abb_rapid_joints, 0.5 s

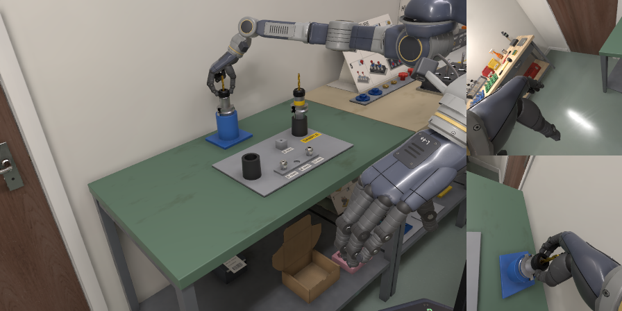R joints 72 87 -76 37 92 -62 -26, 524 -671 193, 0 1 -100, 97 -22 -1, 34, tips 14 20 124, 24 70 125, 6 69 125, -10 42 56, -22 42 51. L joints 44 70 -28 98 46 -116 13, 505 318 328, 0 0 -100, -100 0 0, 96, tips 15 12 123, 21 -106 124, 4 -106 125, -13 -107 122, -28 -104 102. Torso joints 631. Base. Camera 743 647 660, -15 -86 -48, -97 22 -9
T_ROB_R: MoveAbsJ [71.9,86.5,-75.7,37.1,92.0,-62.2,-26.2], vmax, fine, tool0;
T_ROB_R: g_MoveTo 34.3;
T_ROB_R: Set_thumb [14.3,20.3,124.2];
T_ROB_R: Set_index [24.1,69.9,125.2];
T_ROB_R: Set_middle [6.2,69.2,125.1];
T_ROB_R: Set_ring [-10.0,41.6,56.4];
T_ROB_R: Set_little [-21.7,41.8,51.1];
T_ROB_L: MoveAbsJ [44.4,69.7,-27.6,98.3,46.2,-115.5,13.4], vmax, fine, tool0;
T_ROB_L: g_MoveTo 96.0;
T_ROB_L: Set_thumb [15.0,12.0,123.1];
T_ROB_L: Set_index [21.1,-105.6,124.2];
T_ROB_L: Set_middle [4.0,-106.2,125.3];
T_ROB_L: Set_ring [-12.6,-106.9,121.5];
T_ROB_L: Set_little [-28.1,-104.4,102.2];
Set_torso [630.6];
Set_base [0.0,0.0,0.0];

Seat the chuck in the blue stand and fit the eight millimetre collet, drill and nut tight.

T_ROB_R: MoveAbsJ [70.3,87.2,-80.8,51.4,56.8,-67.9,45.2], vmax, fine, tool0;
T_ROB_R: g_MoveTo 19.3;
T_ROB_R: Set_thumb [17.5,43.2,118.2];
T_ROB_R: Set_index [22.3,58.0,122.0];
T_ROB_R: Set_middle [6.3,58.3,120.8];
T_ROB_R: Set_ring [-10.1,42.5,56.0];
T_ROB_R: Set_little [-21.1,41.1,51.2];
T_ROB_L: MoveAbsJ [44.5,69.7,-27.5,98.2,46.2,-115.5,13.3], vmax, fine, tool0;
